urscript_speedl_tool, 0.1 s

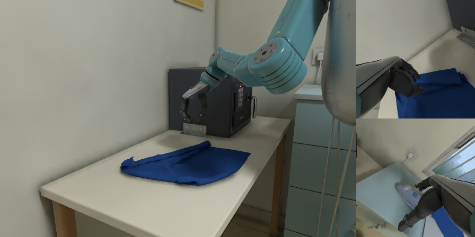R 677 -124 946, 0 100 0, 51 0 86, 96, tips 15 -12 123, 21 106 124, 4 106 125. L 58 204 872, 5 100 -2, 94 -5 -32, 17, tips 15 -32 123, 21 -64 125, 4 -65 125. Camera 1091, 0 23 97, 100 1 0

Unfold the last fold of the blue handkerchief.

speedl(in_tool([0.000, 0.000, 0.000, 0.00, 0.00, 0.00]), a=5) # right
rq_move(0) # right
set_thumb([0.000, 0.000, 0.000]) # right
set_index([0.000, 0.000, 0.000]) # right
set_middle([0.000, 0.000, 0.000]) # right
speedl(in_tool([0.134, 0.031, 0.160, 0.08, 0.01, -0.44]), a=5) # left
rq_move(200) # left
set_thumb([0.000, 0.000, 0.000]) # left
set_index([0.000, 0.000, 0.000]) # left
set_middle([0.000, 0.000, 0.000]) # left
